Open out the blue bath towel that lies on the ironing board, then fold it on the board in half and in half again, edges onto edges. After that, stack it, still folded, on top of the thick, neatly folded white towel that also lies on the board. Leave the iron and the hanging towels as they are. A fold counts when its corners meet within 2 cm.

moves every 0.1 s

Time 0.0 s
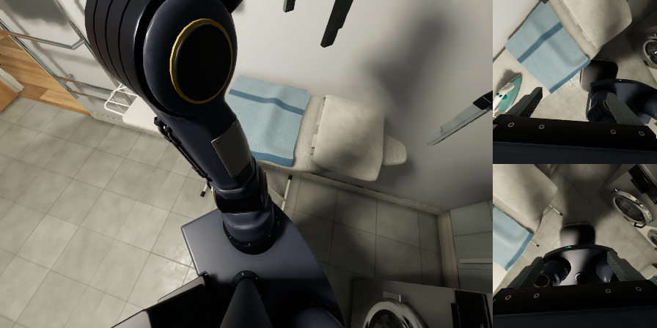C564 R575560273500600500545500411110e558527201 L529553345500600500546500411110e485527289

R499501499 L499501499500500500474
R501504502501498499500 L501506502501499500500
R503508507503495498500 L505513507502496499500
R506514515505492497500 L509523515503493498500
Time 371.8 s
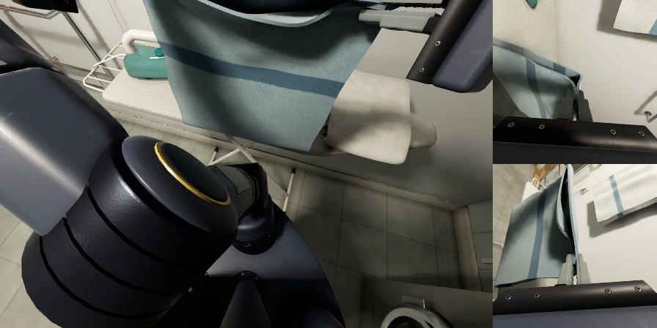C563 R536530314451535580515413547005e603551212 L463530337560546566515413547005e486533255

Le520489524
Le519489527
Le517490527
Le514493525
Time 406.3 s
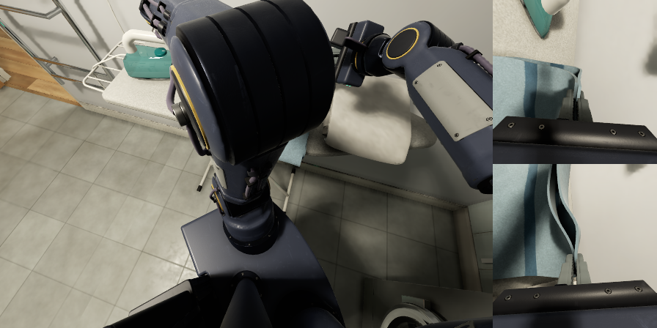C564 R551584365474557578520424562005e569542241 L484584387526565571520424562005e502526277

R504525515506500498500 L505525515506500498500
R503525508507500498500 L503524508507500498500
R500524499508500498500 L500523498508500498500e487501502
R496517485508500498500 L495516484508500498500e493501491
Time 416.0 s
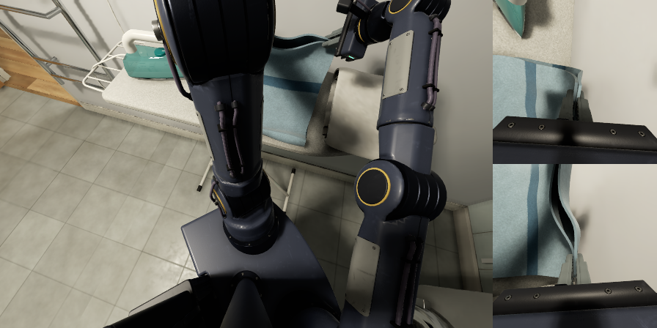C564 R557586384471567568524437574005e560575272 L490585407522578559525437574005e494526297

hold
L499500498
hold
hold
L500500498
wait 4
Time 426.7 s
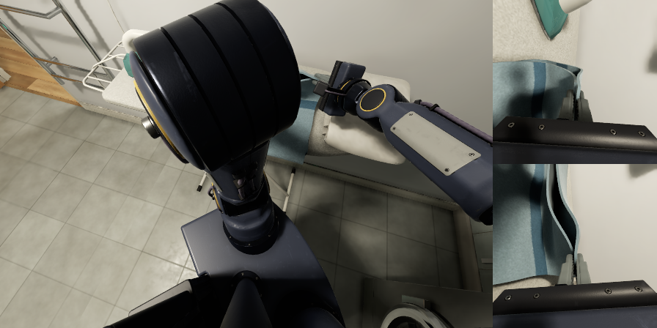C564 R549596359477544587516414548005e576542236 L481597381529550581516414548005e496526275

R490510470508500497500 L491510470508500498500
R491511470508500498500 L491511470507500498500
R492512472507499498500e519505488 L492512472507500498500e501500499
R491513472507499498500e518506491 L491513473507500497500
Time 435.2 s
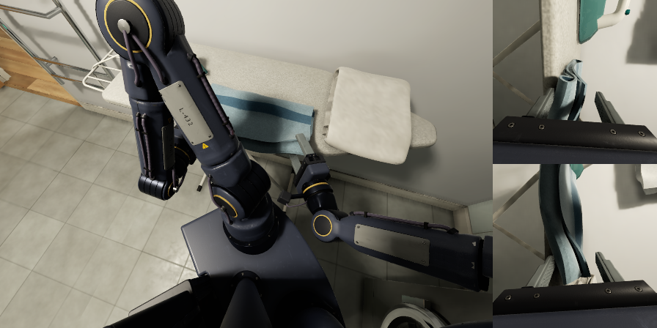C564 R536620323480515597505401516070e593555238 L469620346533517593506401516070e465542325

R502501504 L501501504
L501501502
hold
R500501499
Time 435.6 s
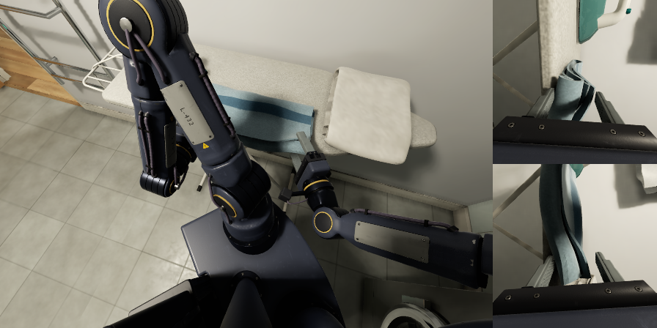C564 R537620325480515597505401516070e593555238 L470620347533517593506401516070e466542325

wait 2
R500500498 L499500498
R499500496 L499500496
R498500494 L498500494
R498500492 L498501492
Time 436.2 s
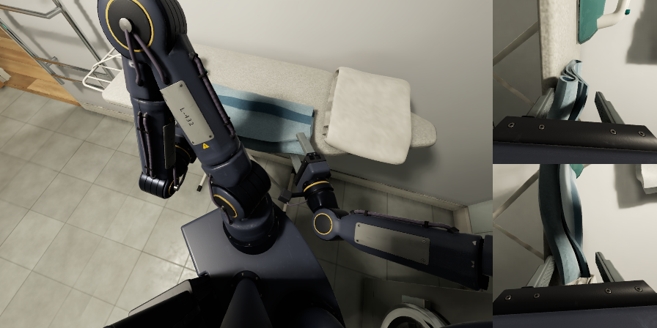C564 R536620323480515597505401516070e593555238 L469619346533517593505401516070e466542325

R498500491 L498501491
R498501492 L498501491
R497502493 L498502493
R498502493 L498502494
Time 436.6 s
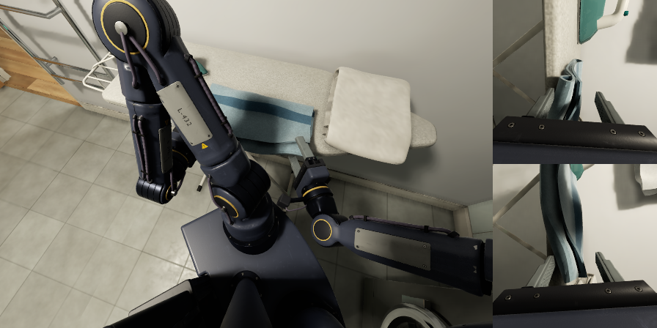C564 R535620320480515597505401516070e593554238 L468620343533517593506401516070e463543326

R499502494 L498502495
R499501496 L499501496
hold
hold
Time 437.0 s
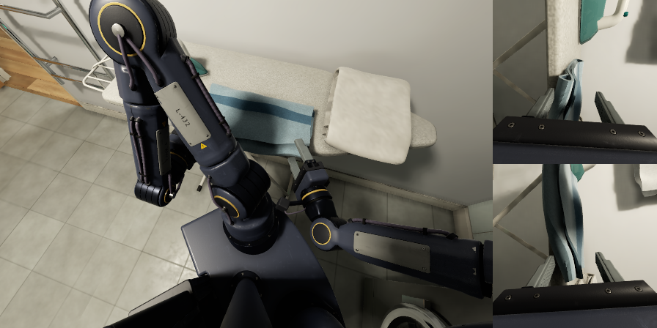C564 R535620319480515597505401516070e592554238 L468620342533517593506401516070e461544326

hold
R501501499500500500497 L500501499500500500497
R501501500
hold
R500501499500500500497 L500500499500500500497
hold
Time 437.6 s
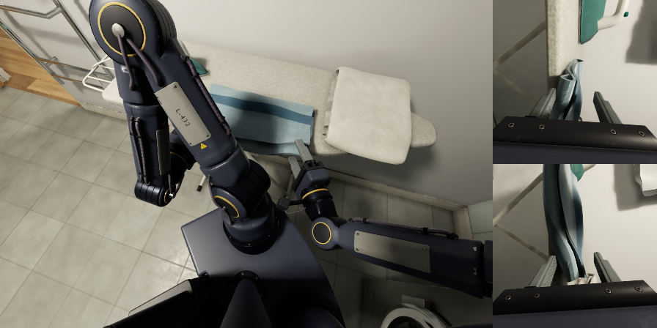C564 R535620319480515597505401516064e593554237 L468620342533517593506401516064e461544326

R500501499500500500497 L500501499500500500497
L500501499
R500501499500500500497 L500501499500500500497
hold
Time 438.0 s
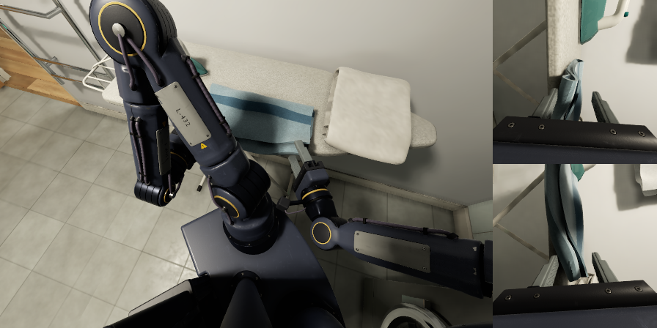C564 R535620319480515597505401516058e593554237 L468620342533517593506401516058e461544326

R500500499500500500497 L500500499500500500497
hold
R500501499500500500497 L500501499500500500497
hold
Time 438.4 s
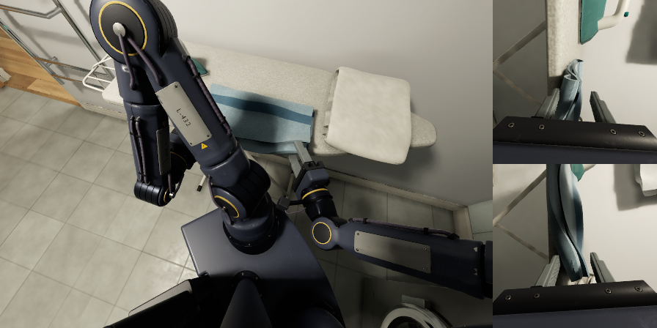C564 R535620319480515597505401516052e592554237 L468620342533517593506402516053e462544326

R500501499500500500497 L500501499501500500497
hold
R500501499500500500497 L500500499500500500497
hold
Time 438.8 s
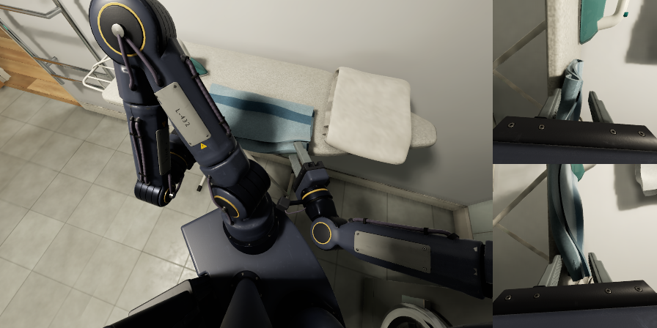C564 R535620319480515597505402517046e592554237 L468620342533517593506401516047e461544326

R500501499501500500497 L501501499500500500497
hold
R500500499500500500497 L500501499500500500497
R500500499
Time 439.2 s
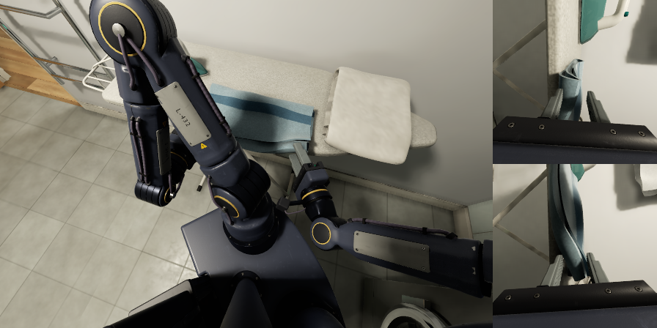C564 R535620319480515597505401516040e592554237 L468620342533517593506401516041e461544326

R500501499500500500497 L500500498500500500497
hold
R500500499500500500497 L500501499500500500497
R500500499
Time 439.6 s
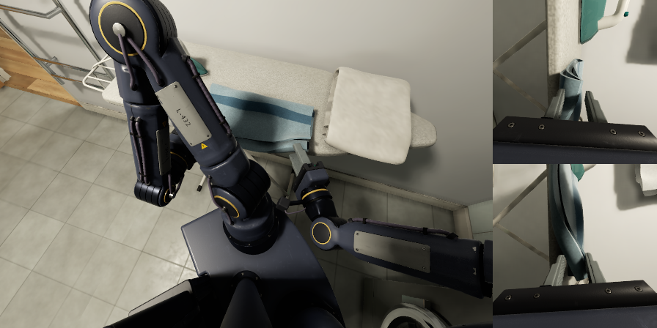C564 R535620319480515597505401516034e592554237 L468620342533517593506402516035e462544326

R500501499500500500497 L500501499500500500497
hold
R500501499500500500497 L500500499501500500497
hold
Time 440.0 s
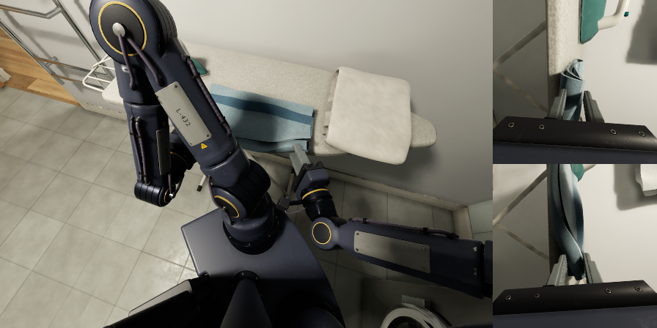C564 R535620319480515597505401516028e592554237 L468620342533517593506402516029e461544326

R500500499500500500497 L500501499500500500497
hold
R500501499501500500497 L500501499500500500497
hold
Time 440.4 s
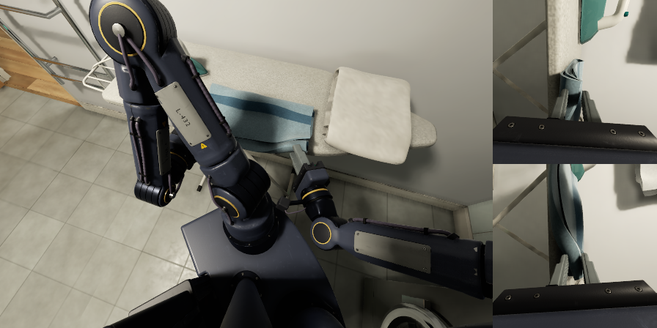C564 R535620319480515597505401516022e592554237 L468620342533517593506401516023e461544326

R500501499500500500497 L500501499500500500497
hold
R500500499500500500497 L500500499500500500497
hold
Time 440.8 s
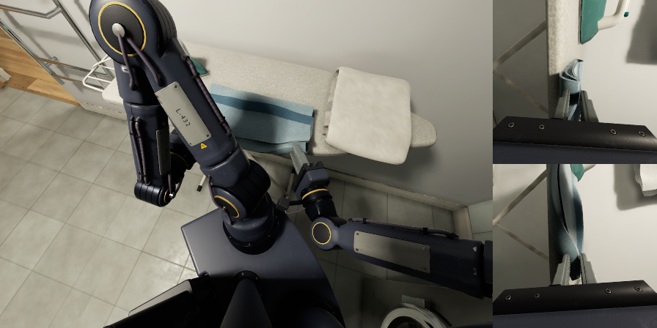C564 R535620319480515597505401516016e592553237 L468620342533517593506401516017e462544326

R500501499500500500497 L500501499500500500497
hold
R500501499500500500497 L500501499500500500497
hold
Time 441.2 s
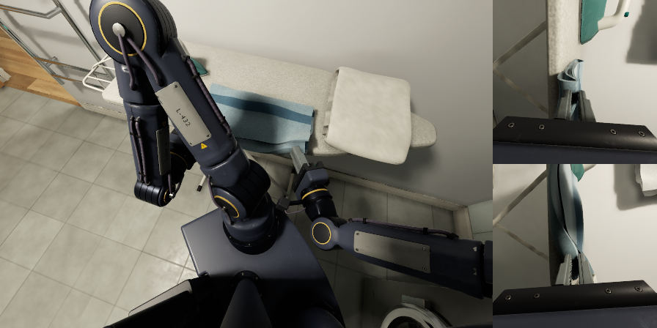C564 R535620319480515597505401516010e592553237 L468620342533517593506402516011e462544326

R500501499500500500497 L501500499501500500497
hold
R500501500500500500497 L500501499500500500497
hold
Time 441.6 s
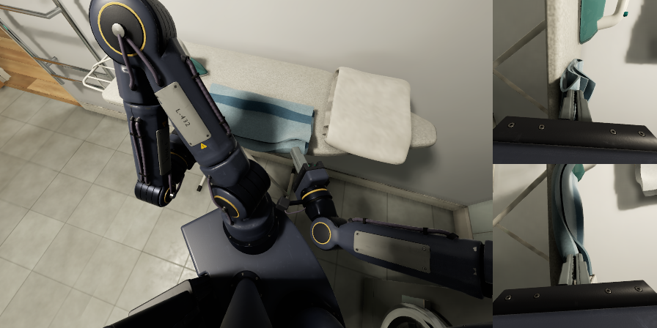C564 R535620319480515597505402517004e592553237 L468620342533517593506401516003e461544326

hold
R500503498 L500503499
R500506498e505506503 L500506498
R500509498500500500507e505508505 L500509497500500500507
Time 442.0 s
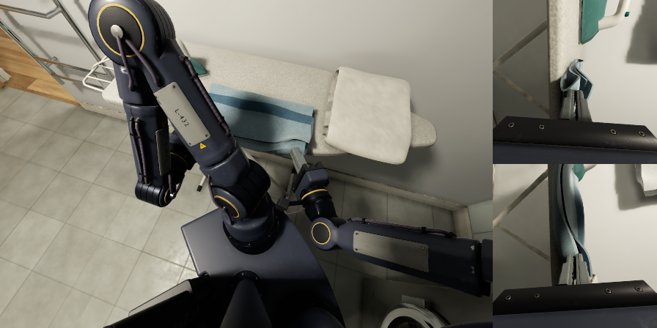C564 R535621319480515597505402517004e593555238 L468621342533517593506401516003e460545326

R500510497 L500510497
R499510497 L499511497
R499510497 L499511498
R499510498 L499510498
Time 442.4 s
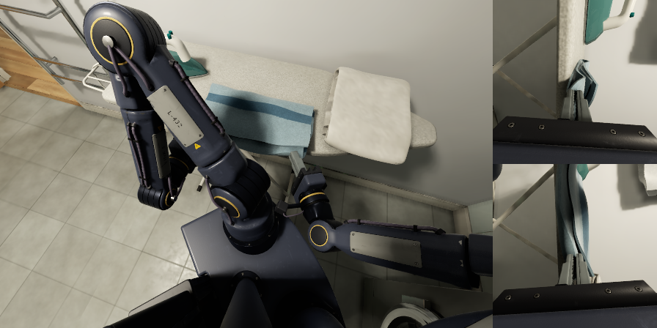C564 R535625318480515597505402517004e594558242 L468625341533517593505401516003e454551328

R500509498 L500509498
R500507498 L500507498
L500504499
R500502499 L500502499
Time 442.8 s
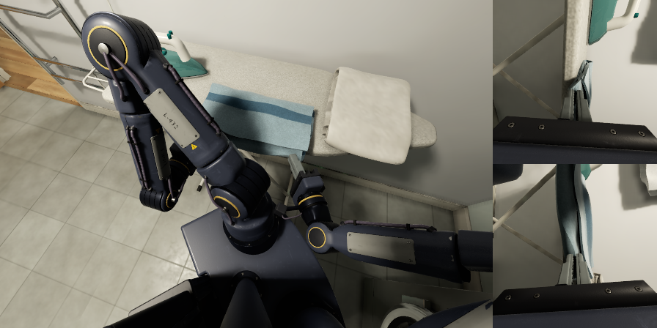C564 R535628318480515597505401516004e595561244 L467628340533517593506401516003e451554329

hold
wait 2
R500501497 L500501497
R499501495 L499500495
R498500492 L498499492
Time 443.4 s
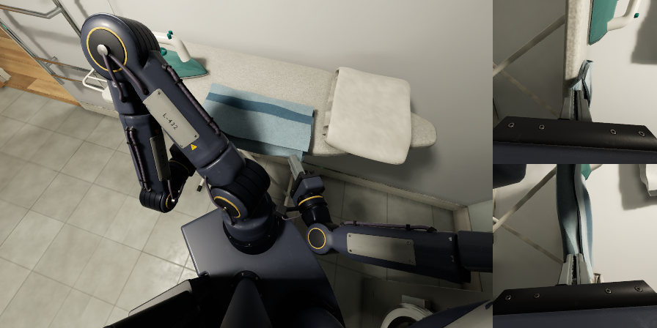C564 R534628317480515597505401516004e594561244 L467628340533517593506401516003e450554329

R497499490 L497499490
R497499490 L497499490
R497499491 L497499491
R498500493 L498500493
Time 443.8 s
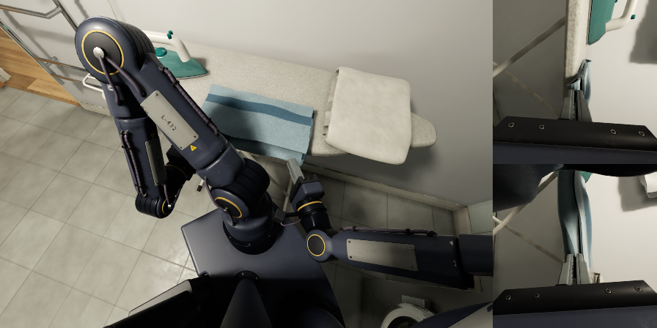C564 R533627313480515597505402517004e594559243 L466627336533517593506401516003e448555327

R499500494 L499501495
L500501496
hold
R500501499 L500500499
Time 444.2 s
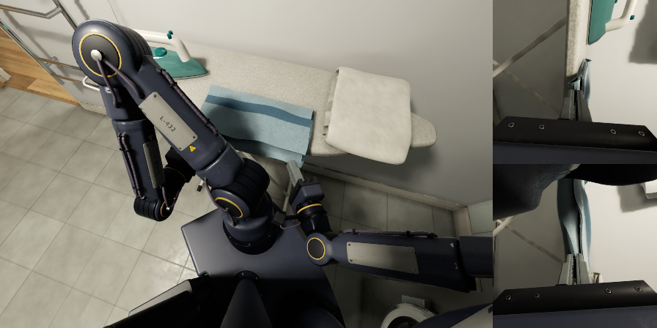C564 R533627312480515597505402517004e594559243 L466627334533517593506401516003e447555326

hold
hold
R499501497 L499501497499500500500
R499501495 L498501495497500501500
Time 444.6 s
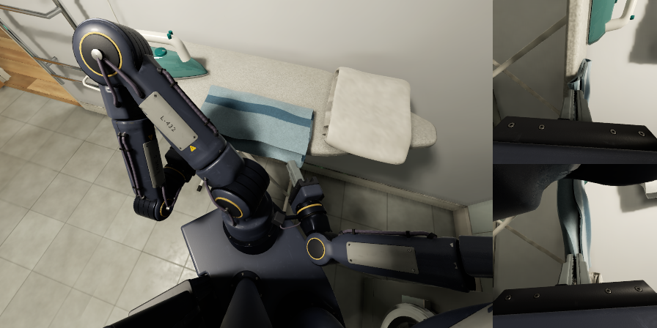C564 R533627312480515597505402517004e593559243 L466627334533518593506402517003e447555326

R498501493 L498501493496500501500
R498501492 L498502493496500501500
R498501493 L497502494496500501500
R499501495 L498501495497500501500
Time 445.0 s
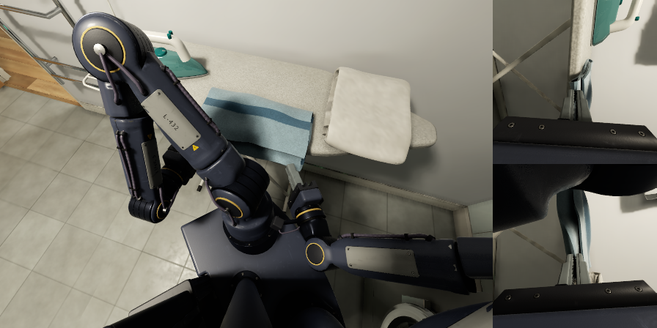C564 R532627309480515597505402517004e593559244 L464627332532524592507403523003e450552326

hold
hold
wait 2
R500501499501500500540 L500501499500500500540
R500501499501500500540 L500501499500500500540
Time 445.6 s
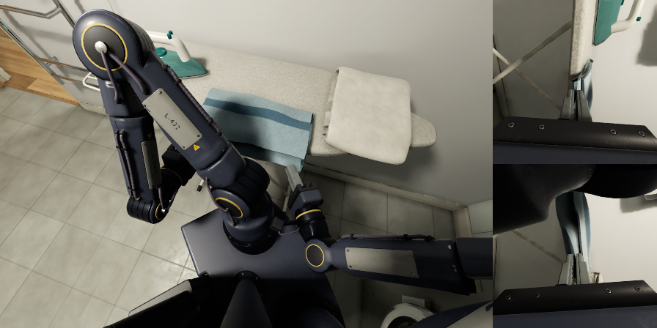C564 R532627309480515597505401516004e593559244 L464627332532525591508403524003e450552325

R500501499500500500540 L500501499500500500540
R500500499500500500540 L500500499500500500540
R500500499500500500540 L500500499500500500540
R500501499500500500540 L500501499500501500540
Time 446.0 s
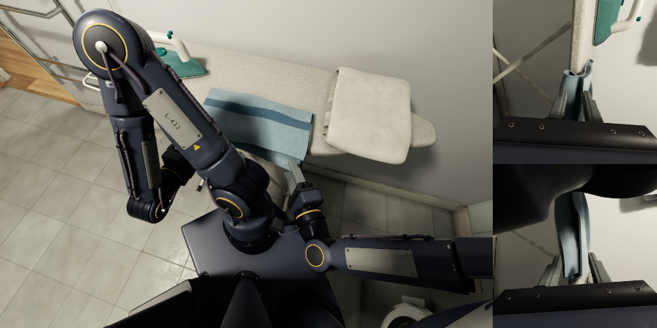C564 R532627309480515597505401516052e593559244 L464627332532525591508403524033e450552326

R500501499500500500540 L500501499500500500540
R500501499500500500540 L500501499500500500540
R500501499500500500529 L500501499500500500540
L500501499500500500533
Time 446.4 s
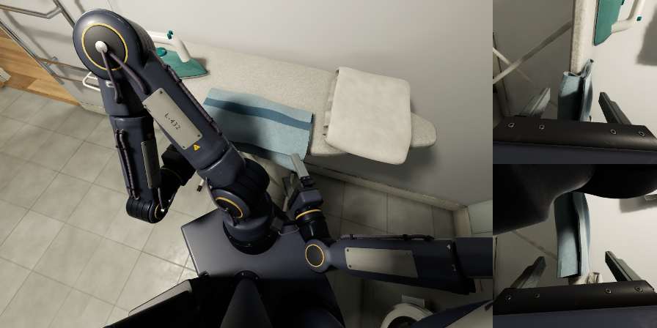C564 R532627309480515597505401516110e593559244 L464627332533525591508403524091e450552326

hold
hold
hold
hold
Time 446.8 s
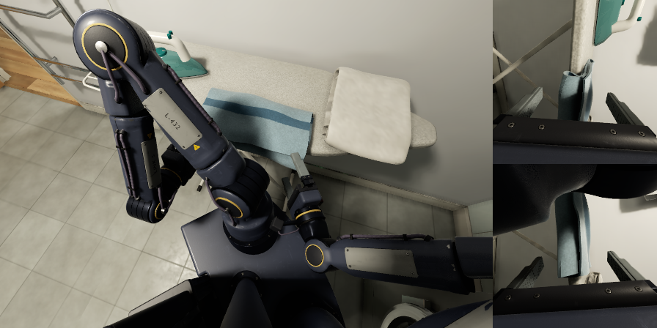C564 R532627309480515597505401516110e593559244 L464627332532525591508403524110e450552326

hold
hold
L501501500
R501503500 L502503501
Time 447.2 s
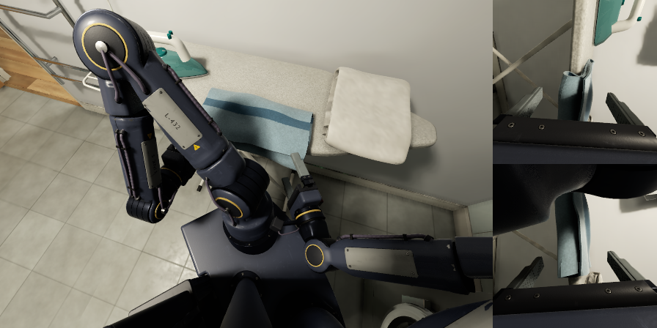C564 R532627309480515597505401516110e593559244 L464627332532525591508403524110e450552326

R501506502 L502506503
R502508504e505509504 L503508505
R501509504 L503508506
R502508503 L503508506
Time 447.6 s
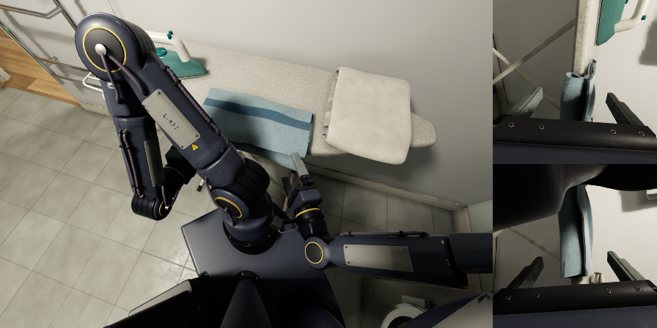C564 R532630310480515597505401516110e594563246 L465630334533525591508403524110e449554327

R501507502 L502507505
R501505502 L502505503
R501504501 L501504501
hold
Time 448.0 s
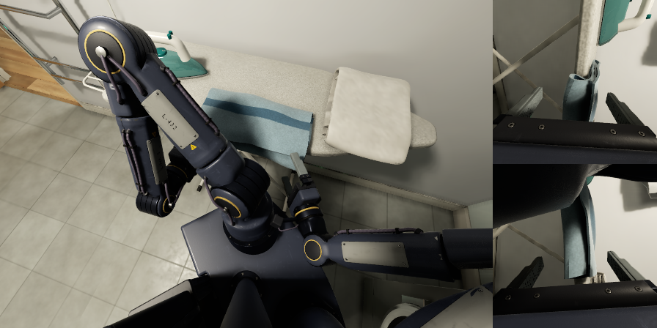C564 R532632312480515597505401516110e595565248 L466632336533525591508403524110e448555328

L500501499
hold
hold
R501501505501500500497 L503501503501500500497
R502501511502500500500 L505501508502500500500
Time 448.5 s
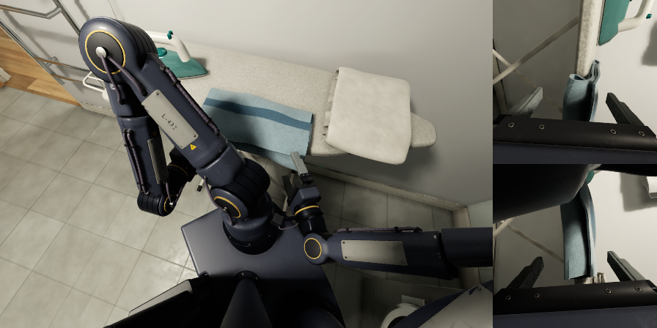C564 R533632313480514597505401516110e595565248 L466632337532525591508403523110e449555329

R502501518502500500500 L508501514504500499500
R503501523503500499500 L510500518506500498500
R504500524503500499497 L510499519506500498497
R504498521503500499500 L508497517506500498500
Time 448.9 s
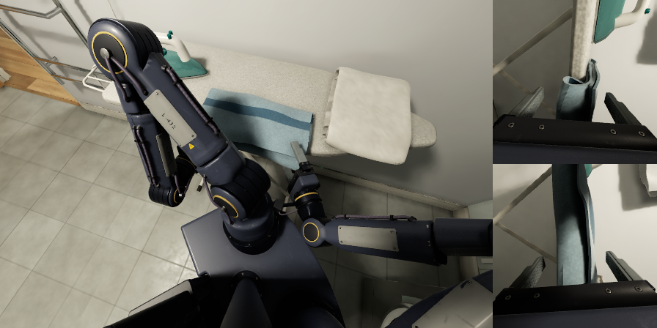C564 R534632322481511597504401512105e594567250 L470632344533517593505402517105e450557332

R504496518503500499497 L506495514506500498497
R504496514502500499500 L504495511505500498500
R504496510502500499497 L503496508504500499497
R503497506e503500497 L502498505503500500500
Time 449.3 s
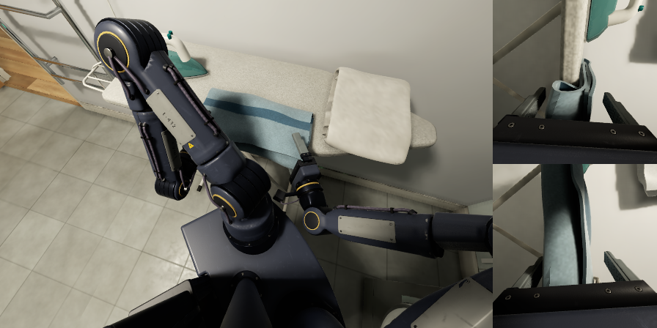C564 R536630329481508598502400508099e594567250 L472630350534509594503400509099e451558334

R501498503501500500497 L501499502502500500497
R500500500
R500501499500500500497 L500501499500500500497
L500501499
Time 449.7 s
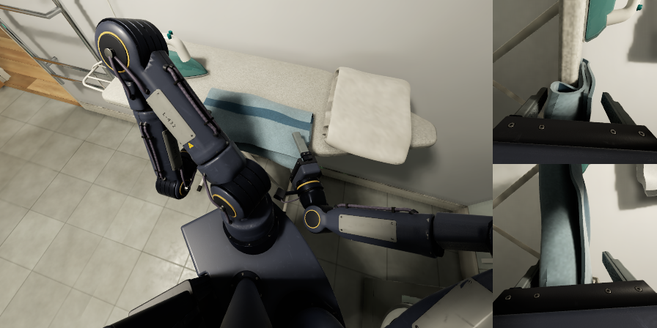C564 R536630330481507598502400508093e595568250 L473630350534508594503400508093e451558334

R500499498500500500497 L500500499
R499496496 L499495497
R498492494 L499490495
R497491492 L498489492
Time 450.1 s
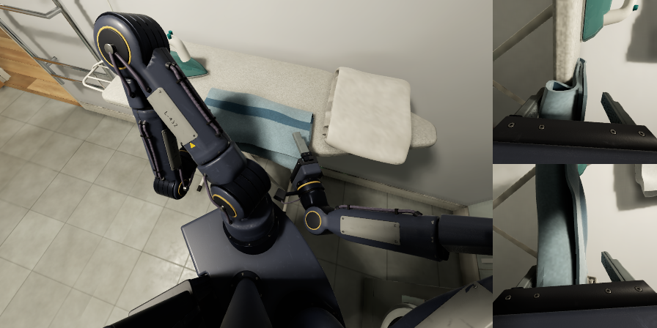C564 R536627328481507598502400508090e594566249 L472627349534508594503400508093e453555333

R497492491 L497491490500500500497
R497493491 L497493491
R498493492 L498493492
R499492494 L499493493
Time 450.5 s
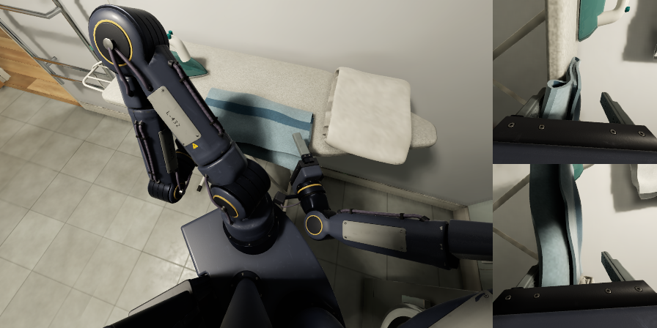C564 R535624325481507598502400508090e593562246 L471623346534509594503400508090e454552330

R499496496 L499495496
hold
R500500499
hold
hold
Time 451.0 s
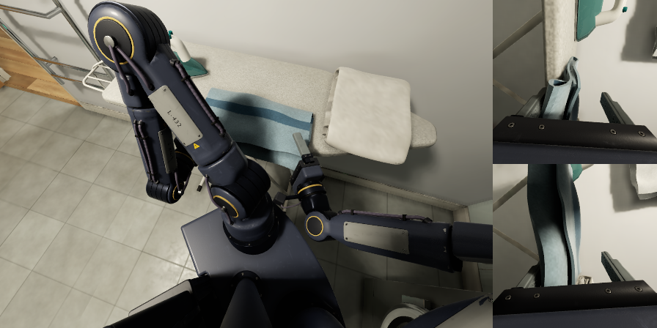C564 R535623325481507598502400508090e593561245 L471622346534509594503400508090e456550329

R500501499500500500497 L500502498500500500497
R500502499 L500504498
R499503498 L500506498
R499505498500500500497 L499506498
